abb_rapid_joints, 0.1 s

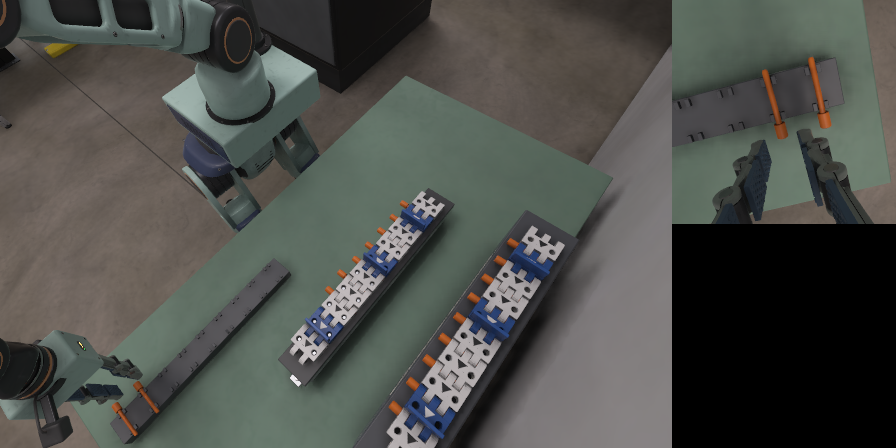R joints 76 47 13 85 -13 49 -59, 253 -524 72, 0 0 -100, 2 -100 0, 30. Torso joints 381. Base. Camera 598 -273 708, -36 30 -88, 74 66 -8
MoveAbsJ [75.6,47.3,13.2,84.9,-12.8,49.4,-59.1], vmax, fine, tool0;
g_MoveTo 29.6;
Set_torso [380.5];
Set_base [0.0,0.0,0.0];

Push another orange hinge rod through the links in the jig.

MoveAbsJ [75.3,47.4,13.0,85.3,-13.0,48.5,-58.8], vmax, fine, tool0;
Set_base [-0.2,-0.2,0.0];
